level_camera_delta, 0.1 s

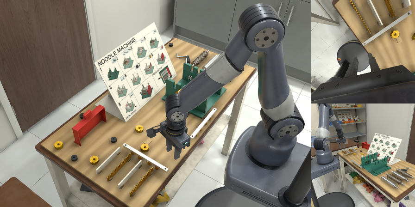R 73 896 692, 0 100 1, -59 0 80, 32. Base. Camera 1791, 1 69 73, 100 -1 0

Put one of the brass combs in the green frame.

R456516460499487500500
